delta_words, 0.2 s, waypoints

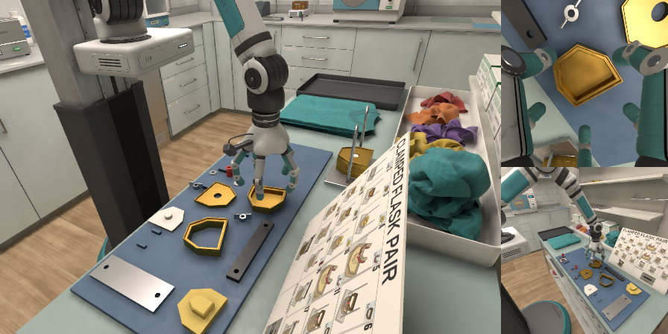R 24 417 587, 0 100 0, 28 0 96, 104, tips 0 -60 146, 57 -18 147, 35 49 146, -35 49 146, -57 -19 147. Base. Camera 496, -2 54 84, 100 4 0

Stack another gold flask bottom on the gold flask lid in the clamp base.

R down 8 near 1 tipaway 0 open 1t500500500i500500500m500500500r500500500l500500500
